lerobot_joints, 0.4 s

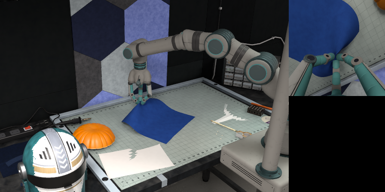R joints -27 47 9 54 0 70 2, 691 259 89, 0 0 -100, 91 41 0, 5, tips 0 -18 177, 8 3 179, -9 3 179. Camera -660 1103 867, 76 -49 -43, -54 -84 1
{"j1.pos": -26.6, "j2.pos": 47.3, "j3.pos": 8.5, "j4.pos": 53.7, "j5.pos": 0.0, "j6.pos": 70.3, "j7.pos": 2.3, "grip.pos": 3, "thumb_x.pos": 0.0, "thumb_y.pos": -17.8, "thumb_z.pos": 177.3, "index_x.pos": 8.4, "index_y.pos": 3.5, "index_z.pos": 179.1, "middle_x.pos": -9.5, "middle_y.pos": 2.8, "middle_z.pos": 178.9}

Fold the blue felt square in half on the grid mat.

{"j1.pos": -26.6, "j2.pos": 46.6, "j3.pos": 8.5, "j4.pos": 54.1, "j5.pos": 0.0, "j6.pos": 70.7, "j7.pos": 2.3, "grip.pos": 9, "thumb_x.pos": 0.0, "thumb_y.pos": 3.5, "thumb_z.pos": 164.6, "index_x.pos": -22.5, "index_y.pos": -13.5, "index_z.pos": 153.2, "middle_x.pos": 22.1, "middle_y.pos": -12.6, "middle_z.pos": 153.4}
